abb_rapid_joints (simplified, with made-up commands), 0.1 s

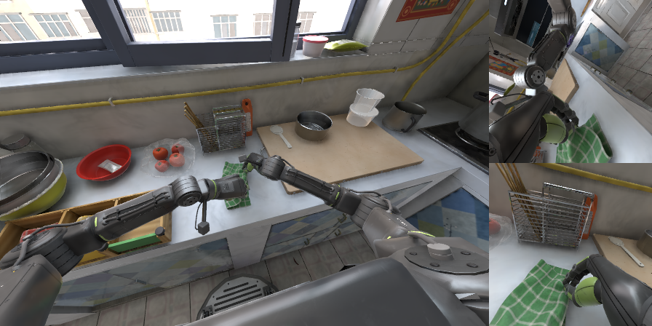R joints 33 39 -51 103 15 -59 83, 547 -147 36, 22 39 -90, 94 -34 9, 0, tips 18 47 122, 24 55 125, 6 54 125, -10 43 56, -22 42 51. L joints 55 27 -79 108 55 -39 -21, 406 -86 74, 34 -26 -90, 9 97 -24, 0, tips 15 -47 122, 24 -54 126, 4 -53 124, -11 -43 56, -22 -42 51. Torso joints 412. Base. Head -15 48. Camera 99 -21 600, 65 -17 -74, -26 -97 0
T_ROB_R: MoveAbsJ [33.0,38.6,-50.8,103.5,15.2,-59.0,83.2], v10, fine, tool0;
T_ROB_R: g_MoveTo 0.0;
T_ROB_R: Set_thumb [17.6,46.8,121.6];
T_ROB_R: Set_index [23.9,55.0,124.6];
T_ROB_R: Set_middle [6.2,54.2,124.7];
T_ROB_R: Set_ring [-10.0,43.1,56.0];
T_ROB_R: Set_little [-21.8,41.6,50.9];
T_ROB_L: MoveAbsJ [54.6,27.4,-79.4,108.3,54.8,-38.5,-21.2], v10, fine, tool0;
T_ROB_L: g_MoveTo 0.0;
T_ROB_L: Set_thumb [15.3,-46.6,122.2];
T_ROB_L: Set_index [23.8,-53.7,125.7];
T_ROB_L: Set_middle [4.4,-52.9,124.3];
T_ROB_L: Set_ring [-10.5,-42.7,55.6];
T_ROB_L: Set_little [-22.1,-41.7,50.7];
Set_torso [412.4];
Set_base [0.0,0.0,0.0];
Set_head [-15.0,48.0];

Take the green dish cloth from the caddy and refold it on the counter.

T_ROB_R: MoveAbsJ [35.4,38.7,-51.9,103.3,16.7,-59.9,83.3], v100, fine, tool0;
T_ROB_R: Set_thumb [17.6,58.3,116.6];
T_ROB_R: Set_index [21.8,47.2,121.8];
T_ROB_R: Set_middle [5.2,46.2,120.7];
T_ROB_R: Set_ring [-10.1,43.0,55.7];
T_ROB_R: Set_little [-21.1,40.8,51.6];
T_ROB_L: MoveAbsJ [54.7,27.4,-79.3,108.5,54.8,-38.6,-21.1], v10, fine, tool0;
T_ROB_L: Set_thumb [19.7,-72.7,107.7];
T_ROB_L: Set_index [19.5,-36.9,117.8];
T_ROB_L: Set_middle [5.0,-38.2,115.8];
T_ROB_L: Set_ring [-10.8,-43.0,55.2];
T_ROB_L: Set_little [-21.5,-41.3,51.3];
Set_torso [411.1];
Set_base [-0.1,0.2,0.0];
Set_head [-15.1,47.9];
